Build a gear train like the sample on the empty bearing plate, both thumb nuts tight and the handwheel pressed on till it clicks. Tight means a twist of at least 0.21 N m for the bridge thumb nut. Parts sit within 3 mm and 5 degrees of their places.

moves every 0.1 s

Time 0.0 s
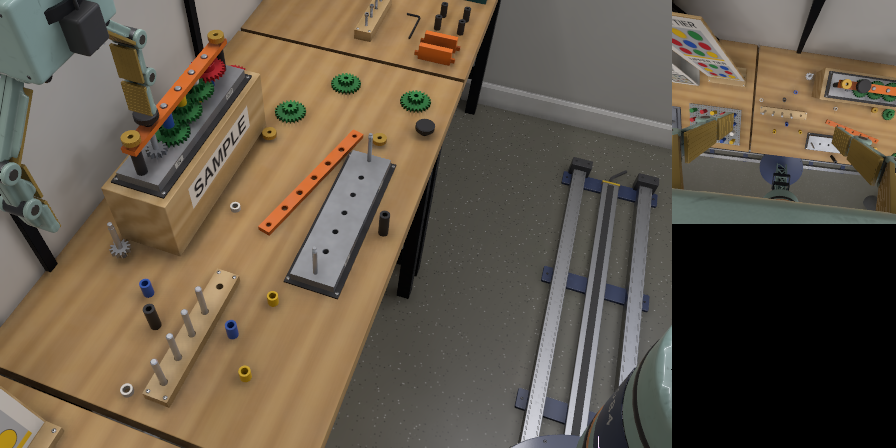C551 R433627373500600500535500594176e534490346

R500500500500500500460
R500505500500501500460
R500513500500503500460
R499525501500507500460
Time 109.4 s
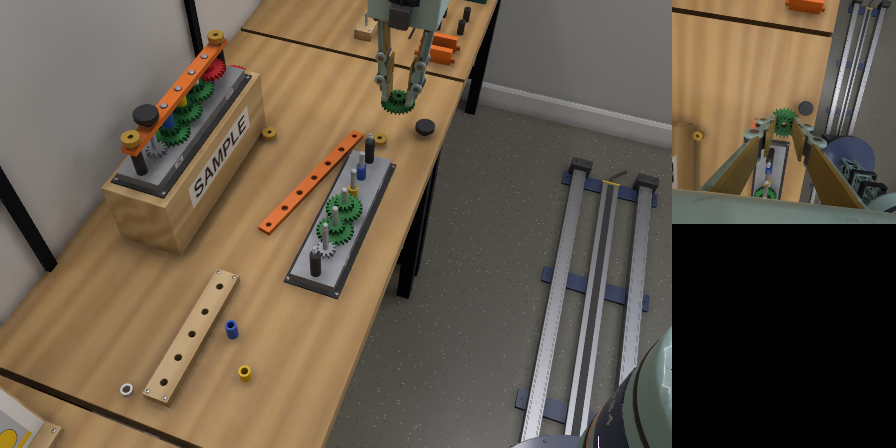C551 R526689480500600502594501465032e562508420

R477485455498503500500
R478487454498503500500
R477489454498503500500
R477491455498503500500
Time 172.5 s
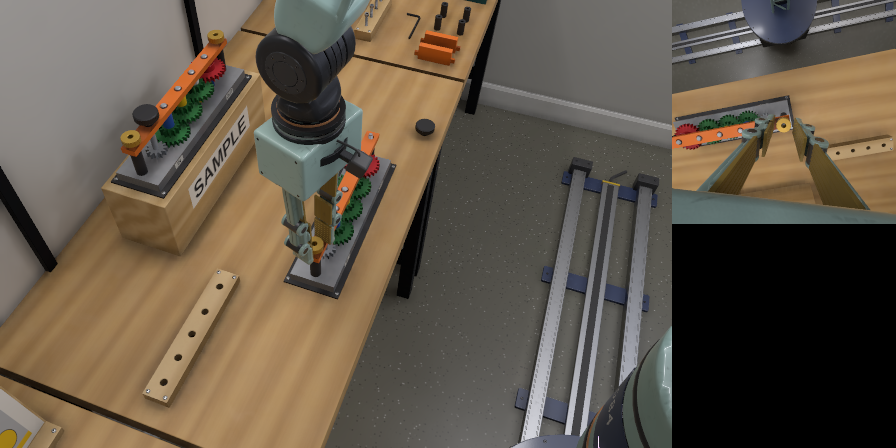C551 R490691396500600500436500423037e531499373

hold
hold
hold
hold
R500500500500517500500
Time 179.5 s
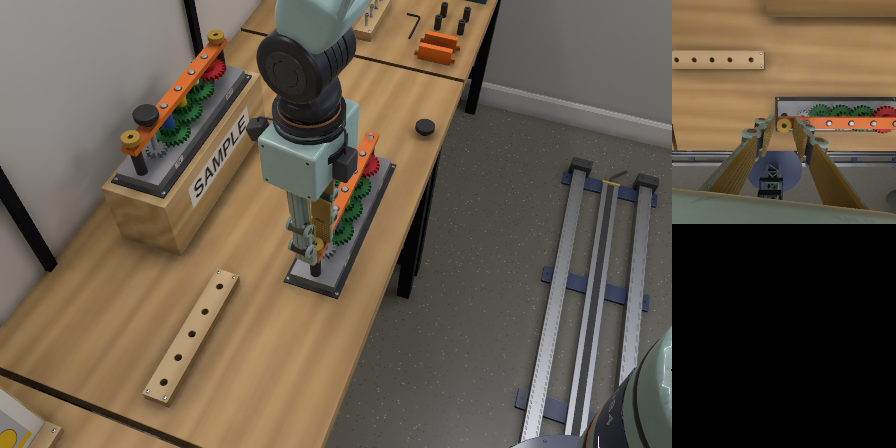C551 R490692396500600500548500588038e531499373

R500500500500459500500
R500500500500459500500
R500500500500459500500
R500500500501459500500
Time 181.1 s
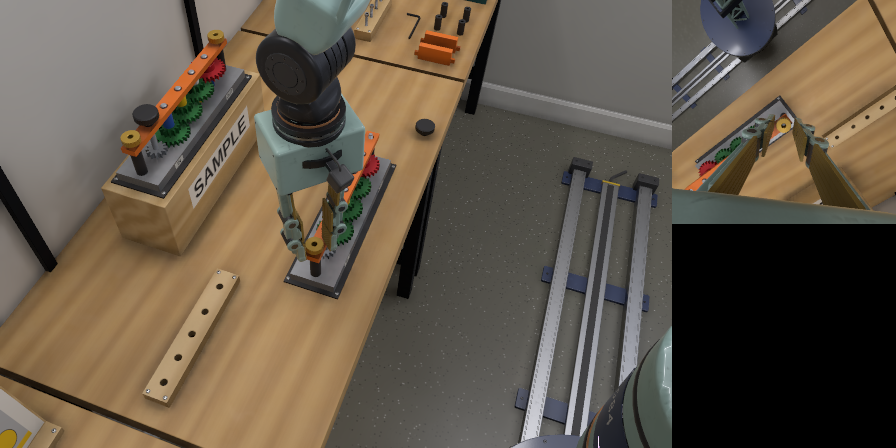C551 R490692396500600500412500452038e531499373

R500500500500461500500
R500500500500476500500
R500500500500492500500
hold
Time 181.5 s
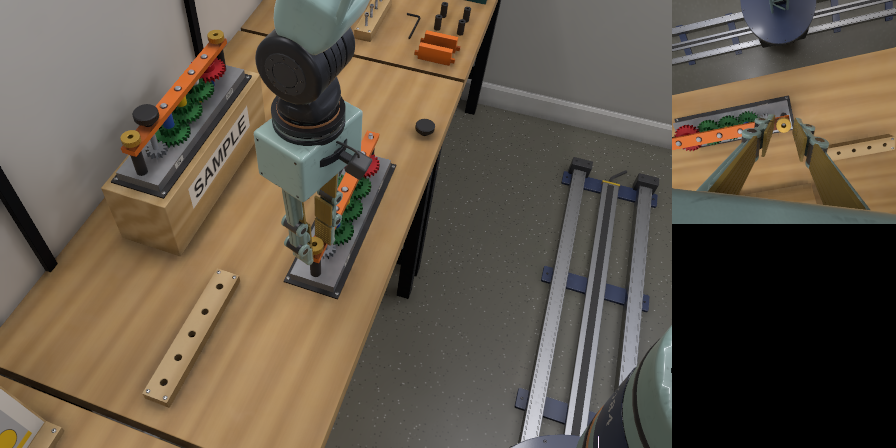C551 R490692396500600500436500423038e531499373

R500500500500500500462
hold
hold
hold
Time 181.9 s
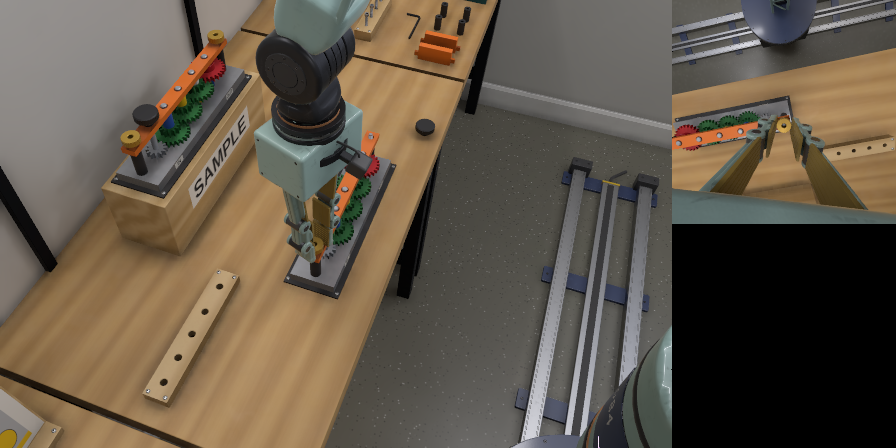C551 R490692396500600500436500423028e531499373

hold
hold
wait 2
R500500500500518500500
R500500500500535500500
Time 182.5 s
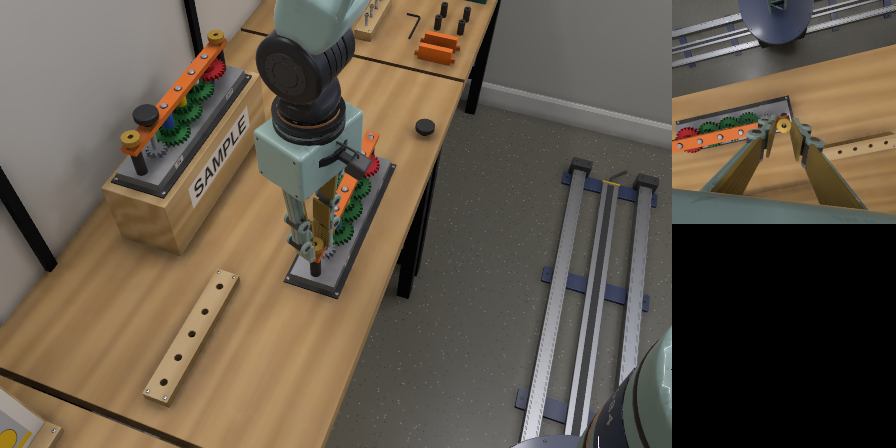C551 R490692396500600500429500430027e531499373

R500500500500542500500
R500500500500541500500
R500500500500541500500
R500500500500541500500
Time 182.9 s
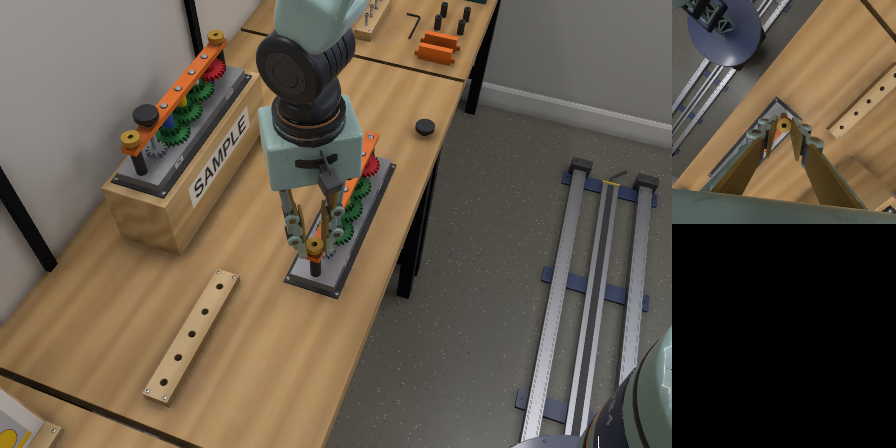C551 R490692396500600500403500477027e531499373

R500500500500541500500
R500500500500542500500
R500500500500542500500
R500500500500541500500
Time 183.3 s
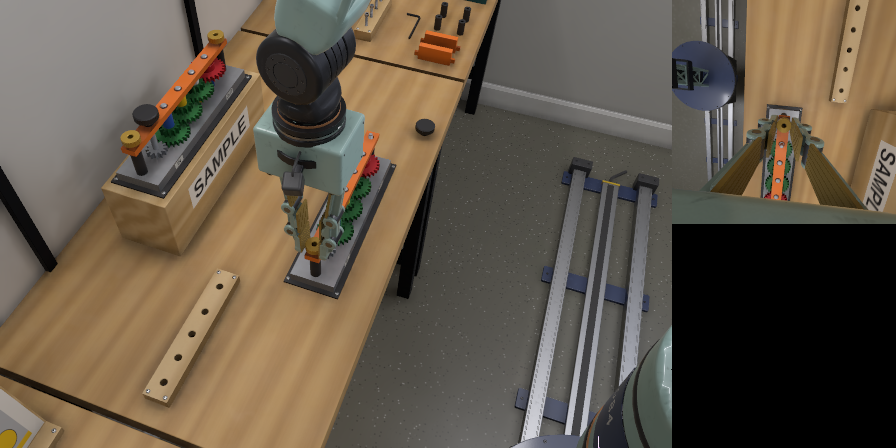C551 R490692396500600500411500546027e531499373

R500500500500541500500
R500500500500541500500
R500500500500541500500
R500500500500541500500
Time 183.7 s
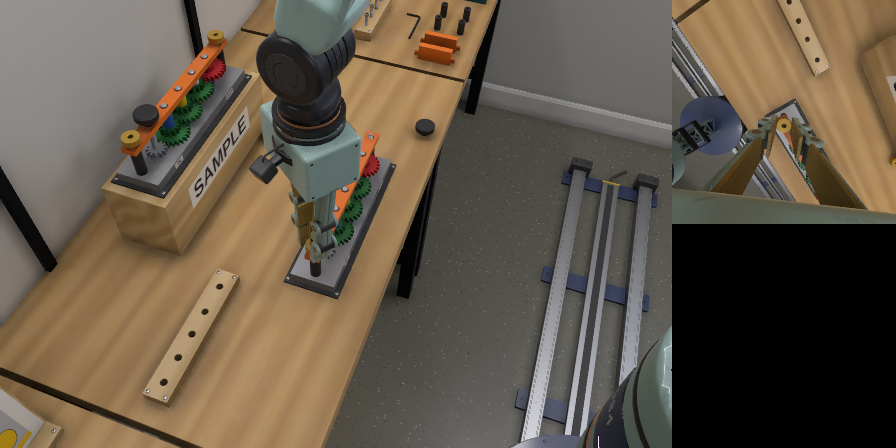C551 R490692396500600500454500589027e531499373

R500500500500541500500
R500500500500542500500
R500500500500542500500
R500500500500541500500
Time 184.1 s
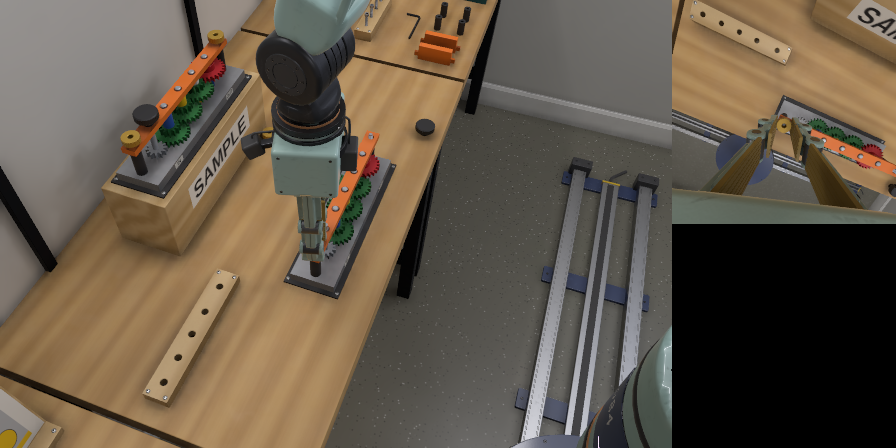C551 R490692396500600500515500599027e531499373

R500500500500541500500
R500500500500541500500
R500500500500541500500
R500500500500541500500
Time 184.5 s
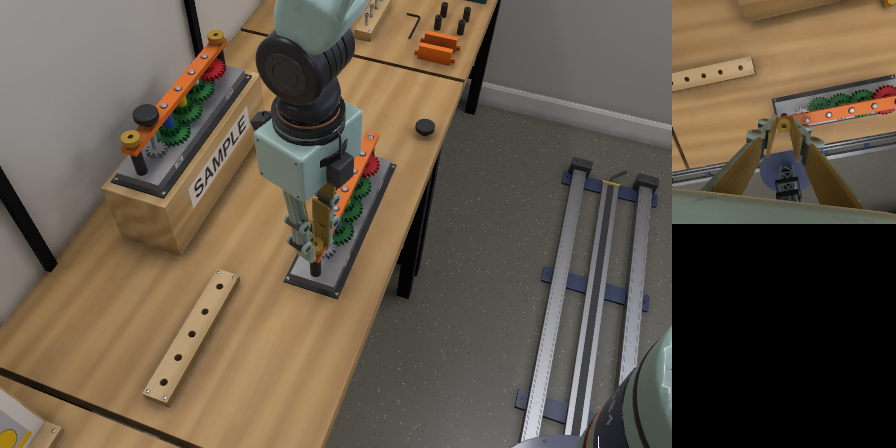C551 R490692396500600500570500572027e531499373

R500500500500542500500
R500500500500541500500
R500500500500541500500
R500500500500541500500
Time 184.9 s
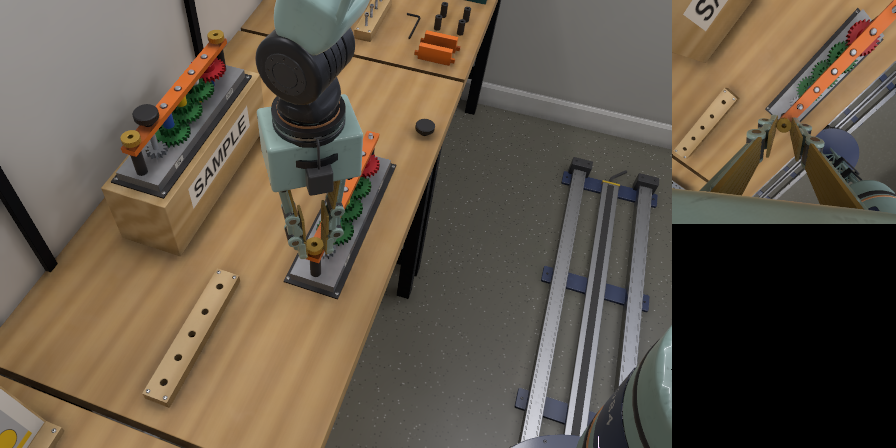C551 R490692396500600500598500518027e531499373

R500500500500542500500
R500500500500542500500
R500500500500541500500
R500500500500541500500
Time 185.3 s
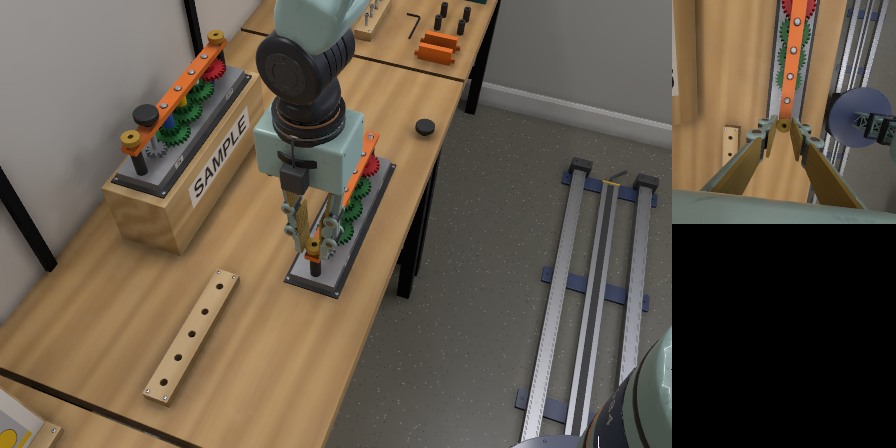C551 R490692396500600500590500457027e531499373

R500500500500541500500
R500500500500541500500
R500500500500541500500
R500500500500542500500
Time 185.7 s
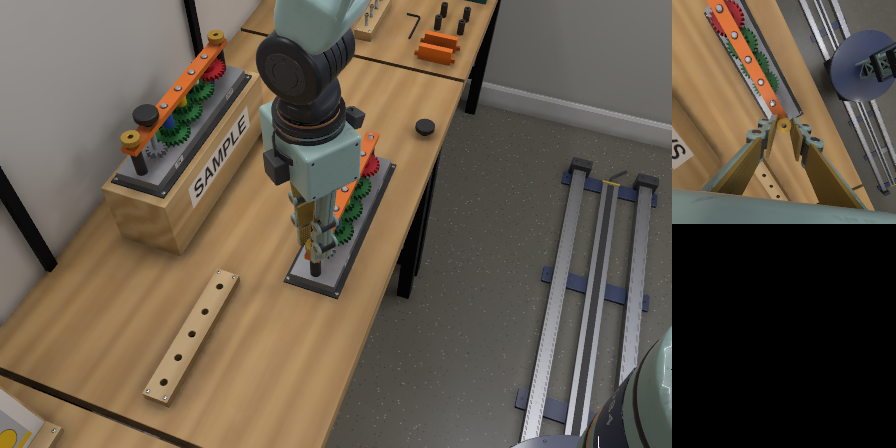C551 R490692396500600500548500412027e531499373

R500500500500542500500
R500500500500541500500
R500500500500541500500
R500500500500538500514
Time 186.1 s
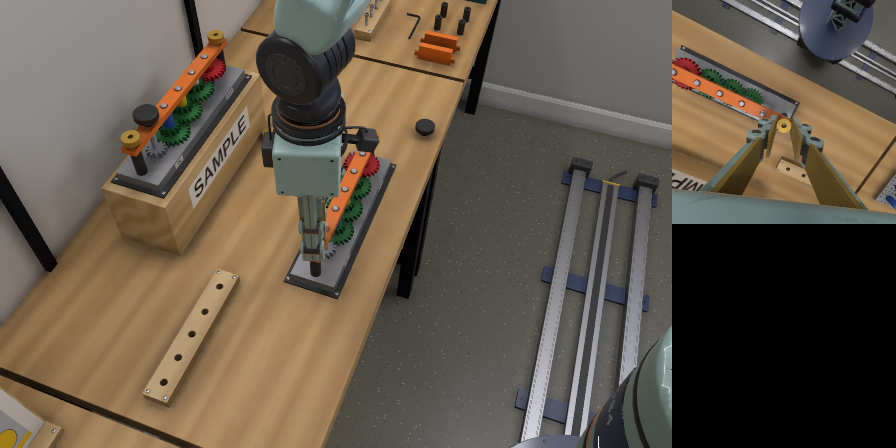C551 R490692396500600500487500401027e531499373

R500500500500524500510
hold
hold
hold
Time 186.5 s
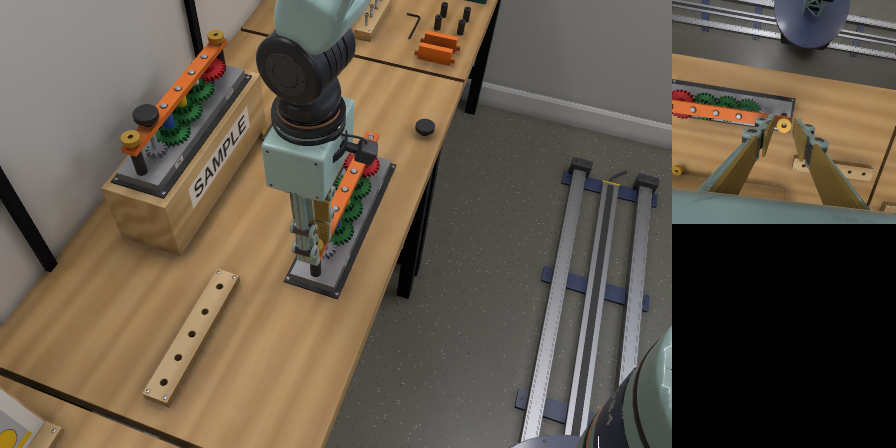C551 R490692396500600500466500406037e531499373

hold
R500500500500483500500
R500500500500466500500
R500500500500458500500
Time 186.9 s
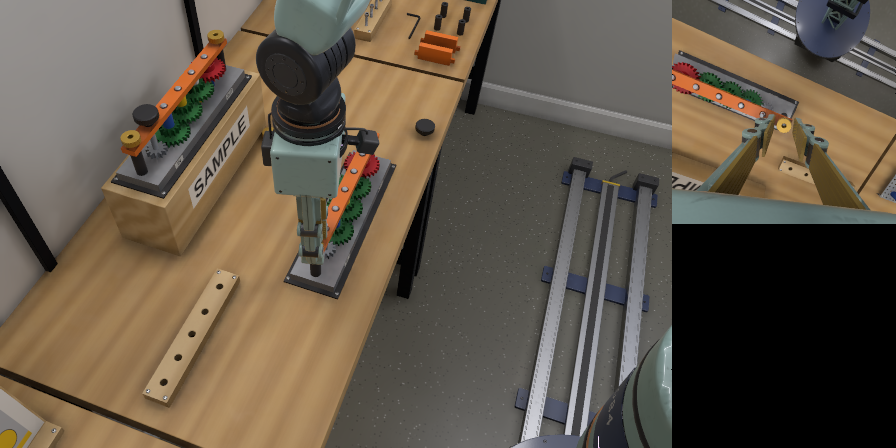C551 R490692396500600500499500400037e531499373

R500500500500458500500
R500500500500459500500
R500500500500459500500
R500500500500459500500
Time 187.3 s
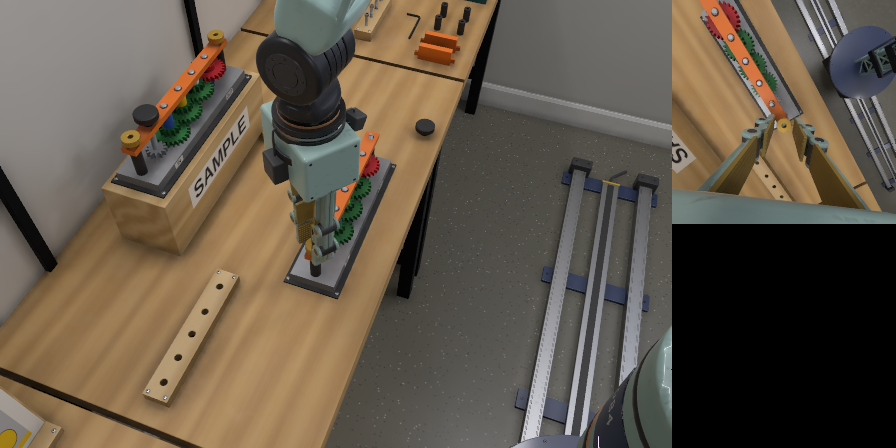C551 R490692396500600500551500414037e531499373

R500500500500459500500
R500500500500459500500
R500500500500459500500
R500500500500459500500
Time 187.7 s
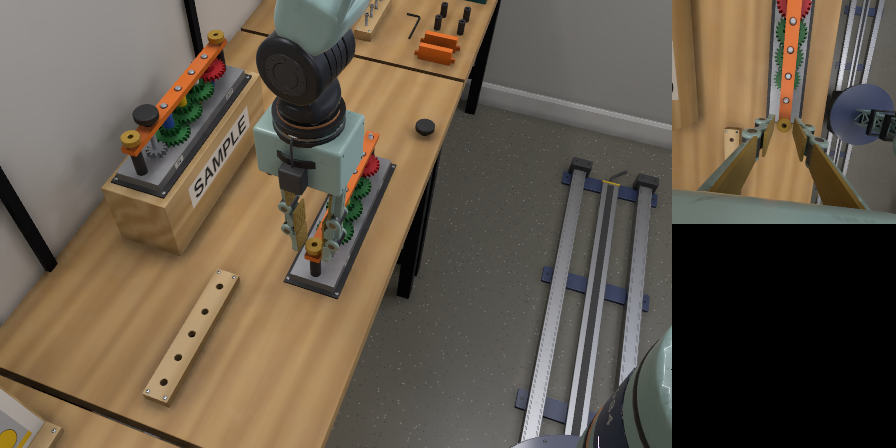C551 R490692396500600500594500467037e531499373

R500500500500458500500
R500500500500459500500
R500500500500459500500
R500500500500459500500
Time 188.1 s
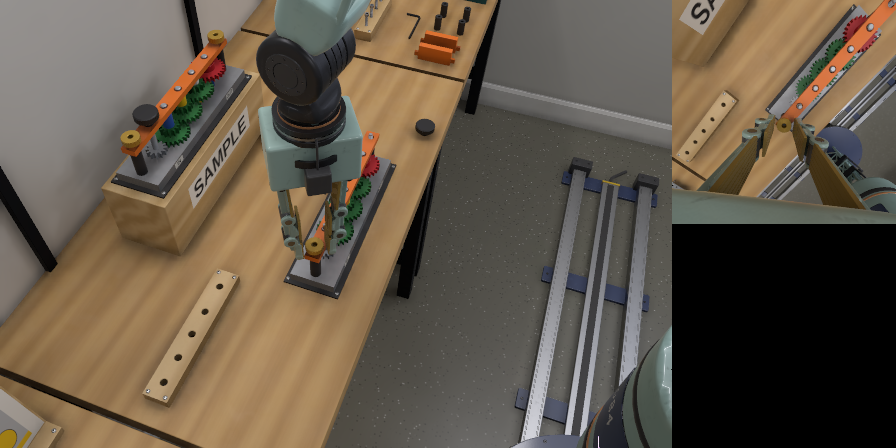C551 R490692396500600500598500521037e531499373

R500500500500459500500
R500500500500459500500
R500500500500459500500
R500500500500459500500
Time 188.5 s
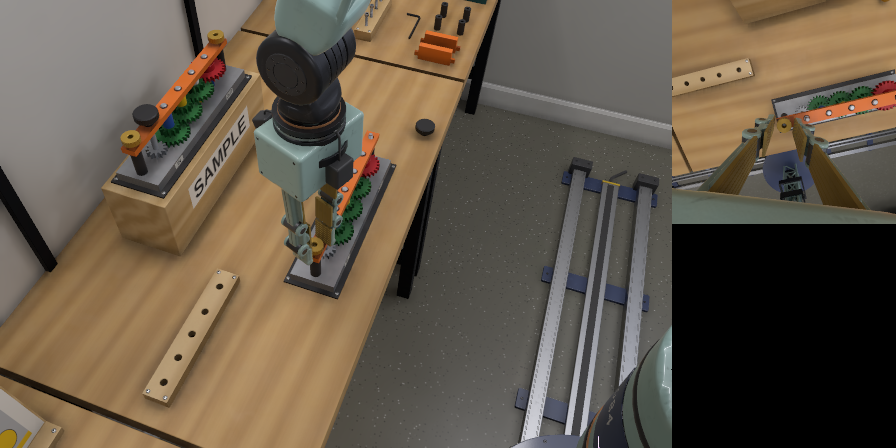C551 R490692396500600500561500579037e531499373

R500500500500459500500
R500500500500458500500
R500500500500459500500
R500500500500459500500
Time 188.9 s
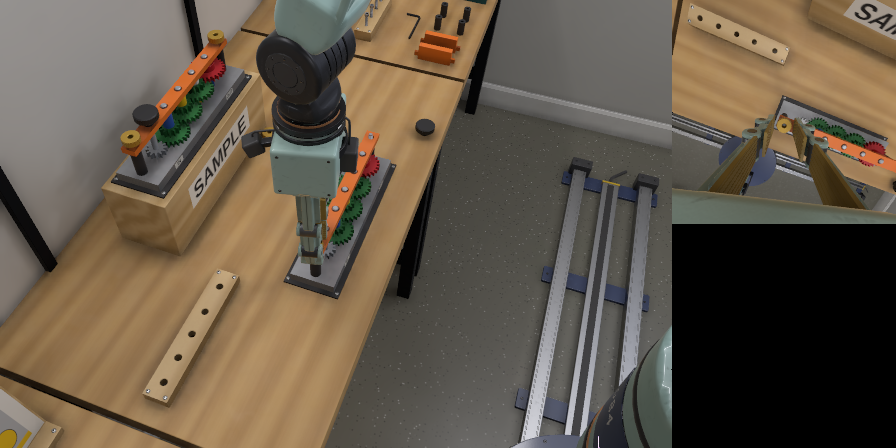C551 R490692396500600500504500600037e531499373

R500500500500459500500
R500500500500459500500
R500500500500459500500
R500500500500459500500
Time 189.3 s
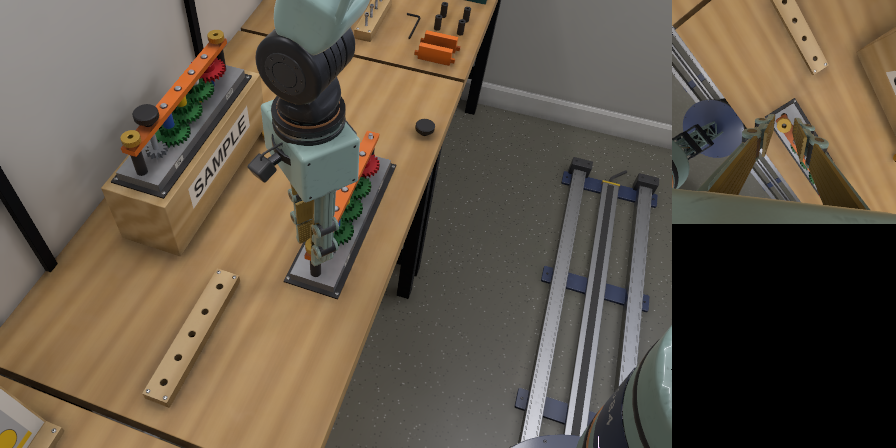C551 R490692396500600500445500583037e531499373

R500500500500459500500
R500500500500459500500
R500500500500459500500
R500500500500458501500
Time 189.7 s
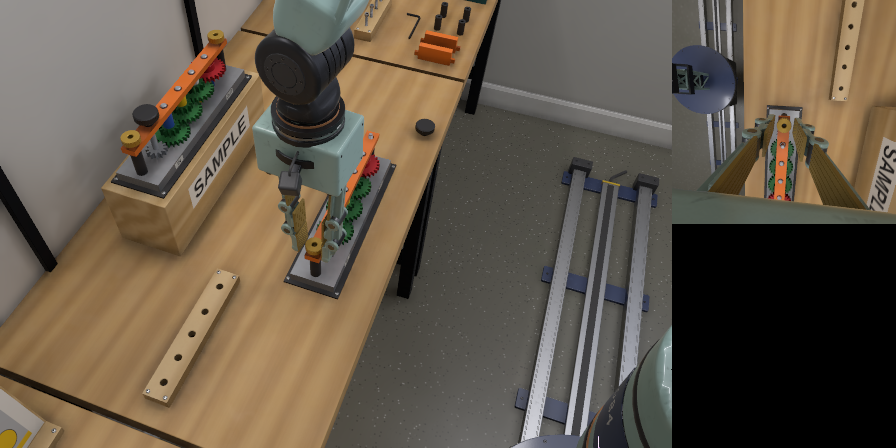C551 R490692396500600500406500535037e531499373

R500500500500459501500
R500500500500459500500
R500500500501459500500
R500500500500459500500
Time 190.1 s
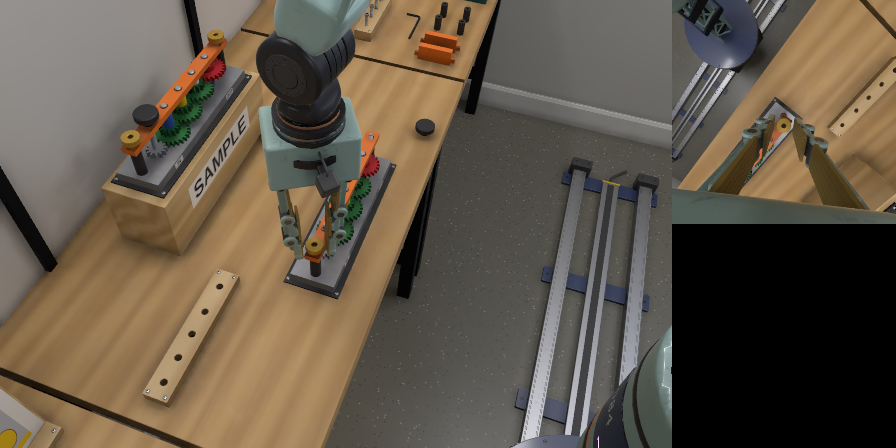C551 R490692396500600500403500474037e531499373

R500499500500459500500
R500500500500459500500
R500500500500462500500
R500500500500476500500
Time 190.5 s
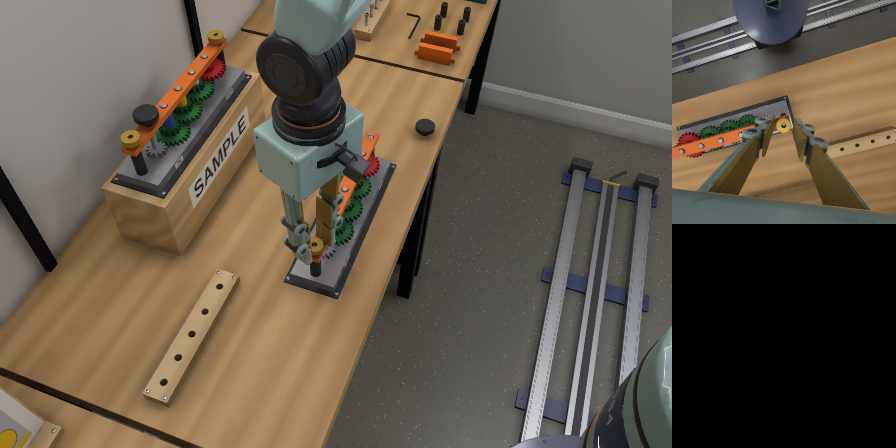C551 R490692396500600500430500429037e531499373

hold
R500500500500499500500
R500500500500500500463
R500500500
hold
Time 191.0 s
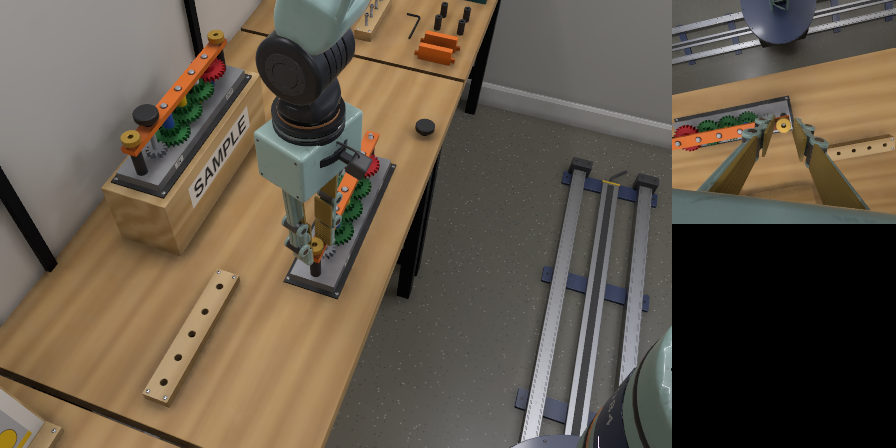C551 R490692396500600500436500423037e531499373

hold
hold
hold
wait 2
R500500500500518500500
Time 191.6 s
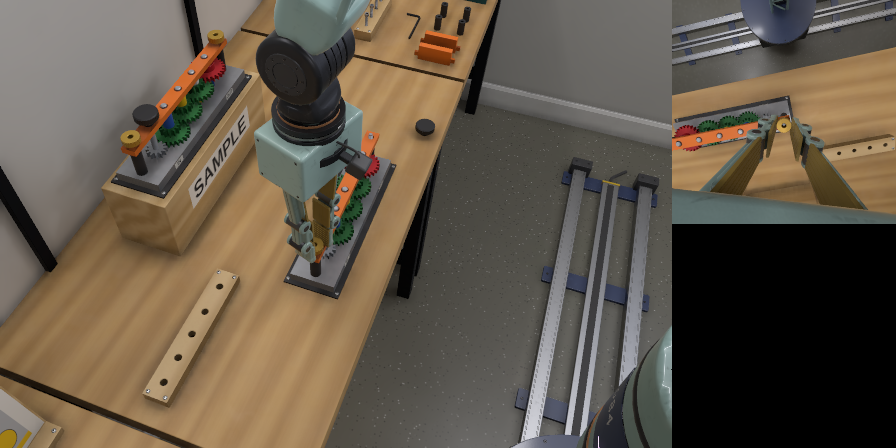C551 R490692396500600500436500424027e531499373

R500500500500535500500
R500500500500541500500
R500500500500541500500
R500500500500541500500
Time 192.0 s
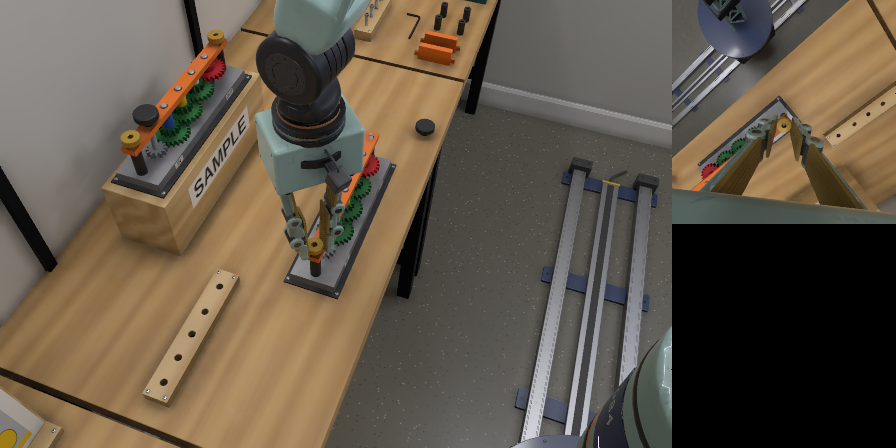C551 R490692396500600500405500470027e531499373

R500500500500541500500
R500500500500541500500
R500500500500541500500
R500500500500541500500
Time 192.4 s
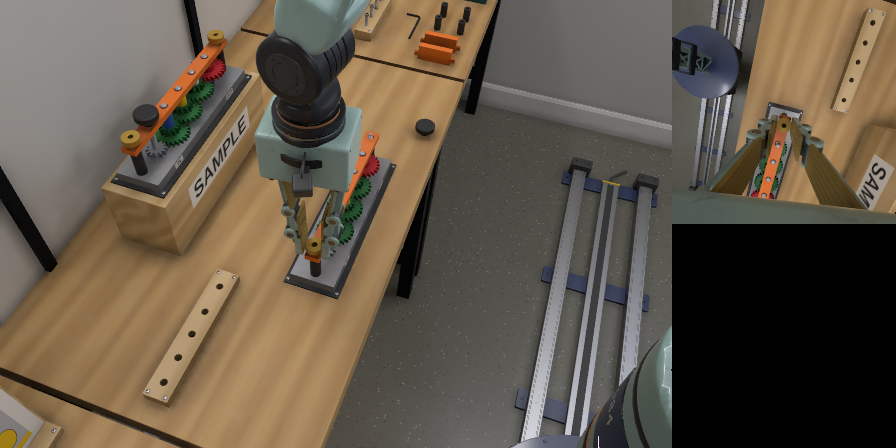C551 R490692396500600500405500531027e531499373

R500500500500542500500
R500500500500542500500
R500500500500541500500
R500500500500541500500
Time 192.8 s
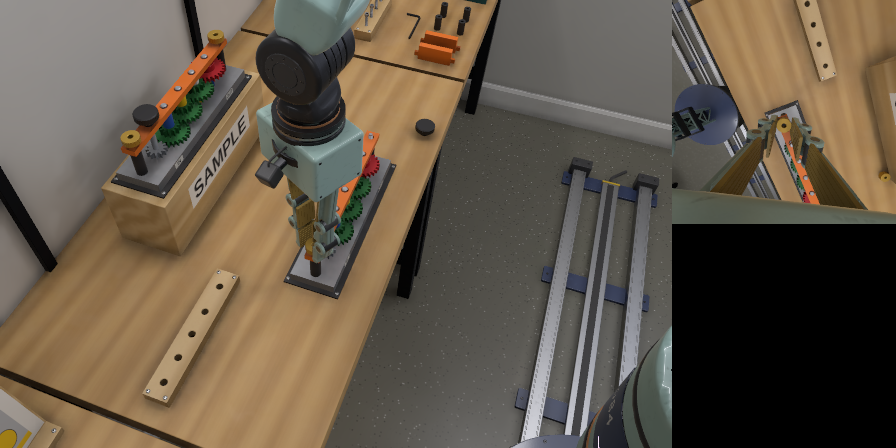C551 R490692396500600500441500581027e531499373

R500500500500541500500
R500500500500541500500
R500500500500542500500
R500500500500541500500
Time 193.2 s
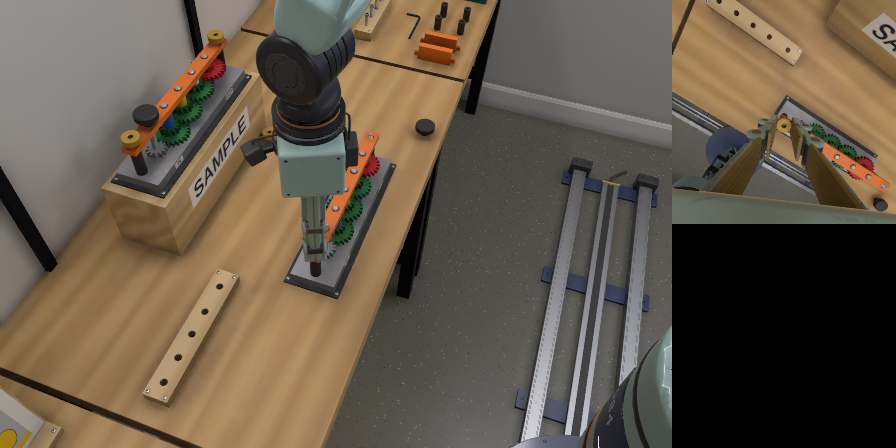C551 R490692396500600500492500600027e531499373

R500500500500541500500
R500500500500541500500
R500500500500541500500
R500500500500541500500
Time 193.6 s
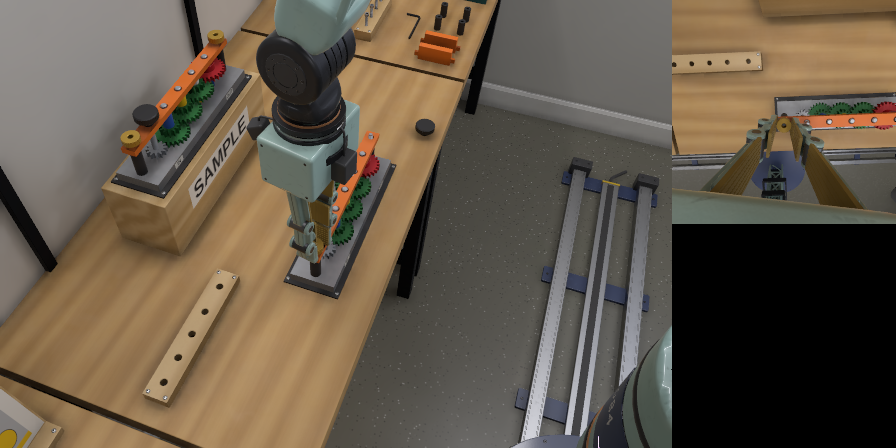C551 R490692396500600500558500582027e531499373

R500500500500541500500
R500500500500542500500
R500500500500542500500
R500500500500541500500
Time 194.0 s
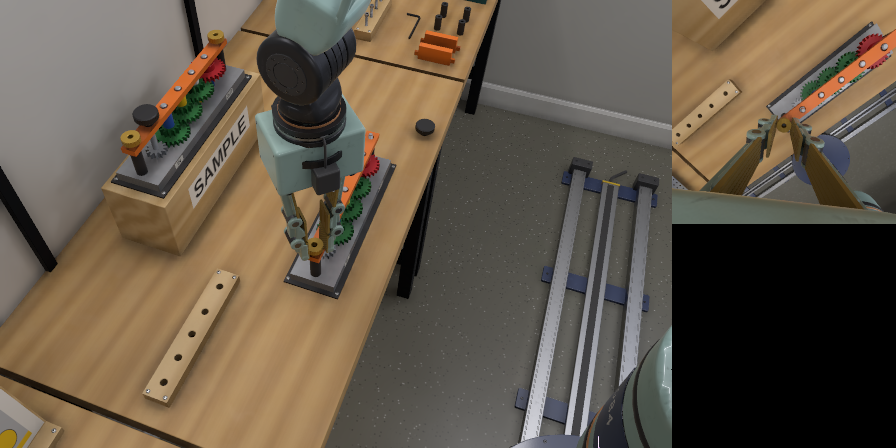C551 R490692396500600500595500532027e531499373

R500500500500541500500
R500500500500541500500
R500500500500541500500
R500500500500541500500
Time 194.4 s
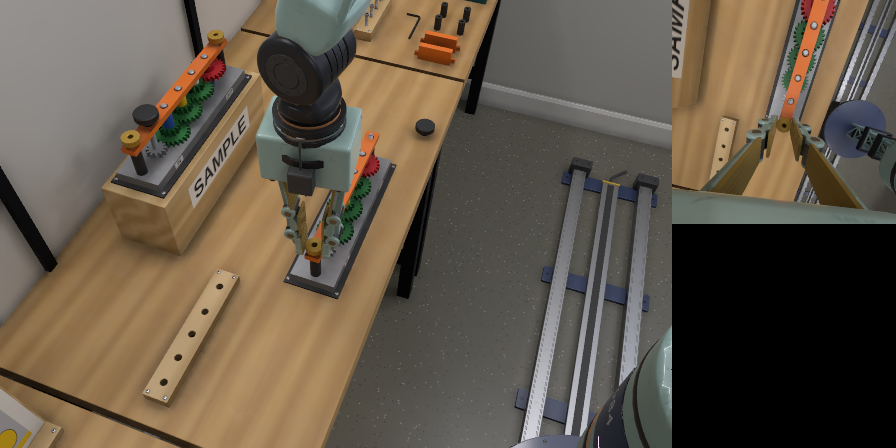C551 R490692396500600500596500471027e531499373

R500500500500542500500
R500500500500541500500
R500500500500541500500
R500500500500541500500
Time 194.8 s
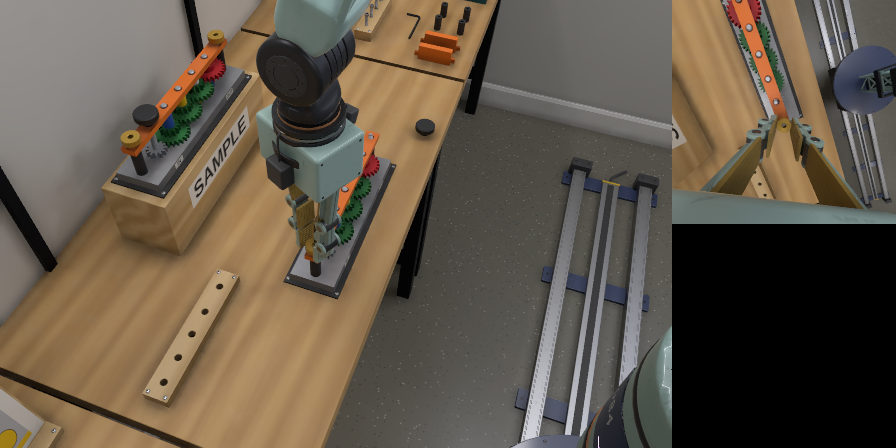C551 R490692396500600500561500421027e531499373

R500500500499542500500
R500500500499541500500
R500500500500541500500
R500500500501541500500
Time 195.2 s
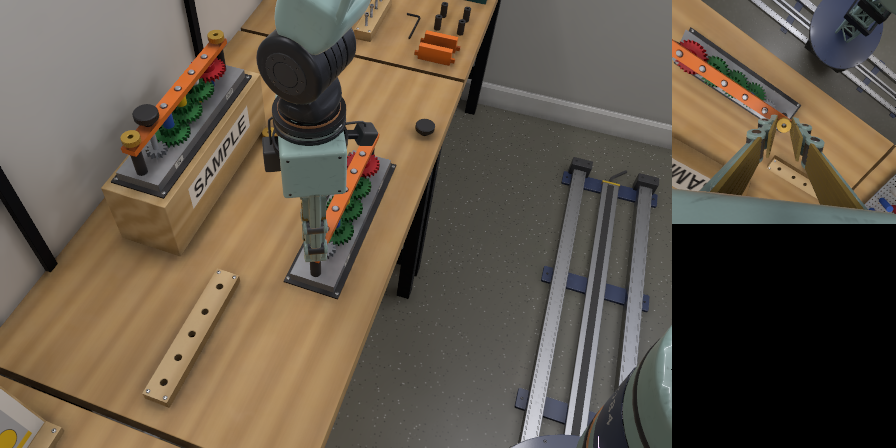C551 R490692396500600500503500400027e531499373

R500500500500539500515
R500500500500524500510
R500500500500508500500
hold
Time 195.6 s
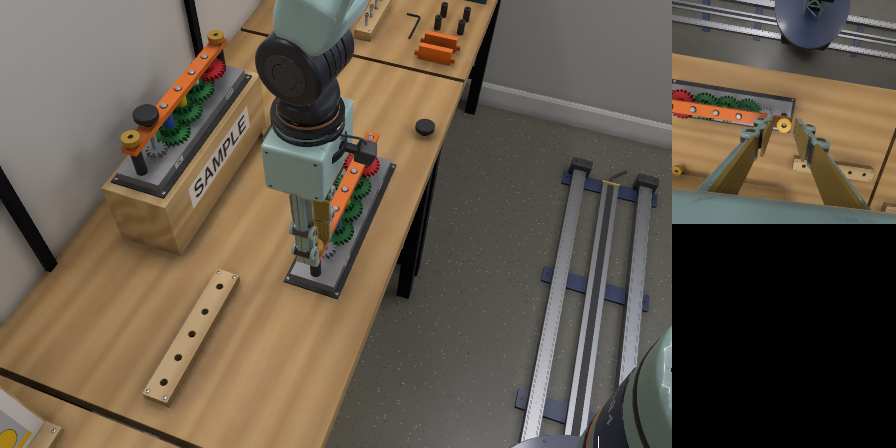C551 R490692396500600500467500406041e531499373

hold
hold
hold
hold
R500500500500483500500
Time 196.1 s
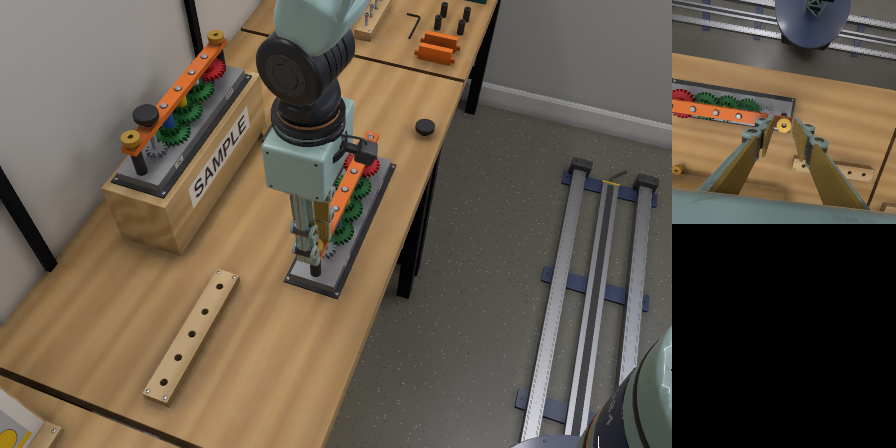C551 R490692396500600500467500406037e531499373

R500500500500466500500
R500500500500459500500
R500500500500458500500
R500500500500458500500
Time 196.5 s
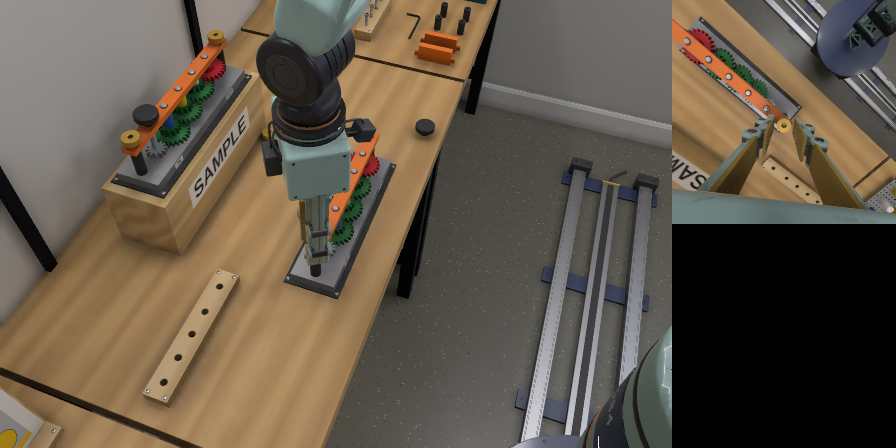C551 R490692396500600500530500405037e531499373

R500500500500459500500
R500500500500459500500
R500500500500459500500
R500500500500459500500
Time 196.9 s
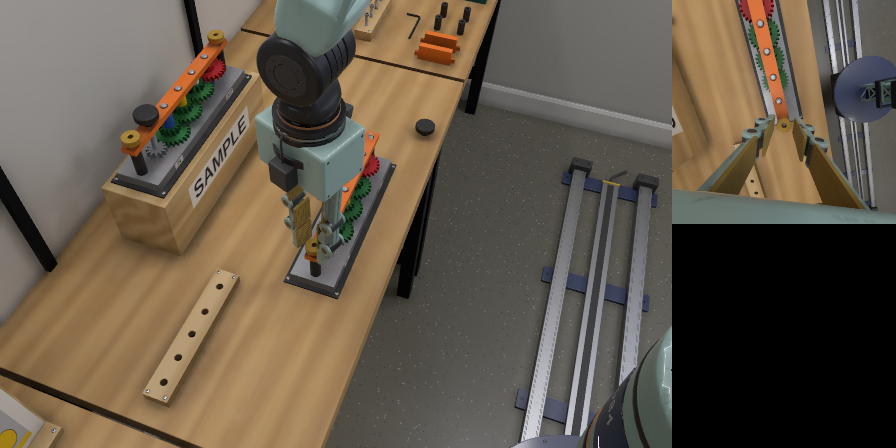C551 R490692396500600500580500440037e531499373

R500500500500459500500
R500500500500459500500
R500500500500459500500
R500500500500459500500
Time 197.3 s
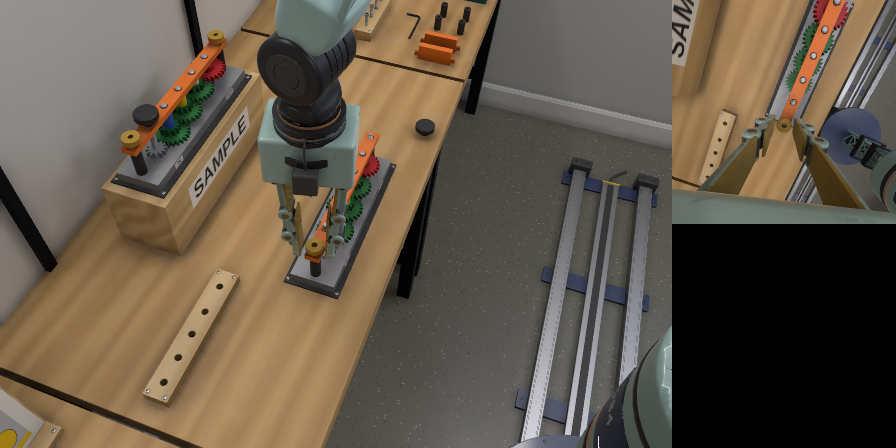C551 R490692396500600500600500497037e531499373

R500500500500459500500
R500500500500459500500
R500500500500459500500
R500500500500459500500
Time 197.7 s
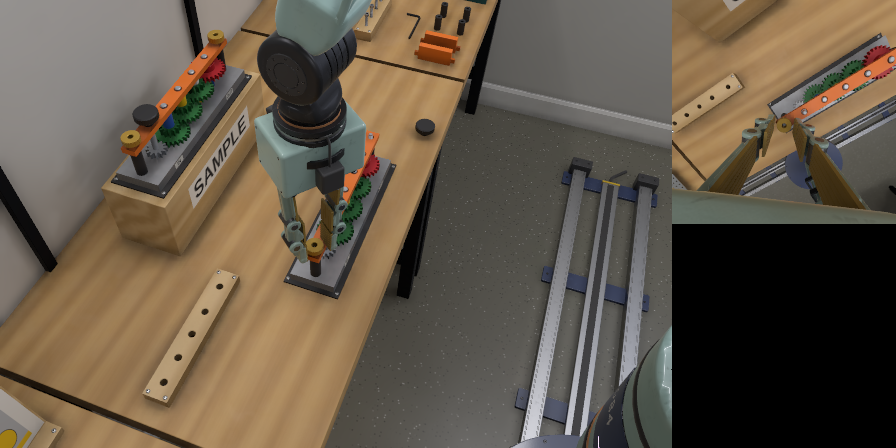C551 R490692396500600500583500556037e531499374

R500500500500459500500
R500500500500459500500
R500500500501459500500
R500500500501459500500
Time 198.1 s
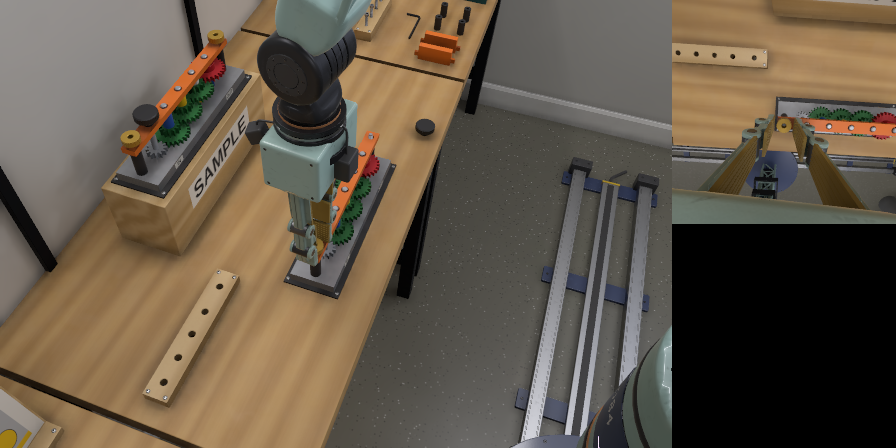C551 R490692396500600500535500594037e531499373

R500500500500462500500
R500500500500476500500
hold
hold
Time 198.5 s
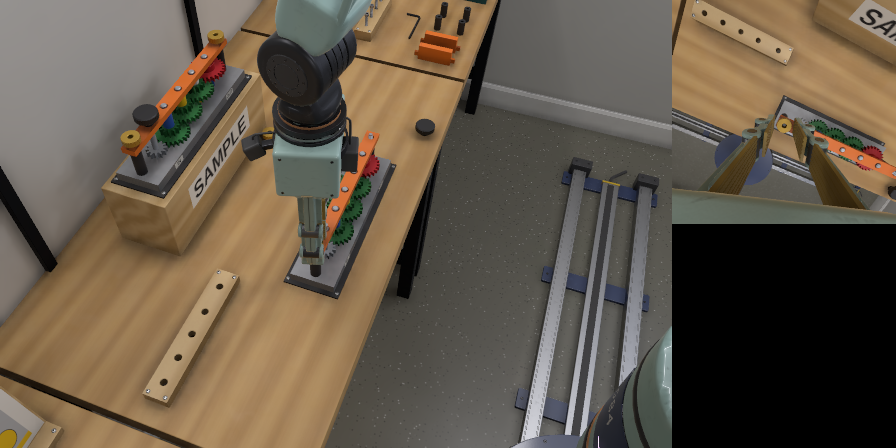C551 R490692396500600500506500600037e531499373

R500500500500501500463
hold
hold
hold
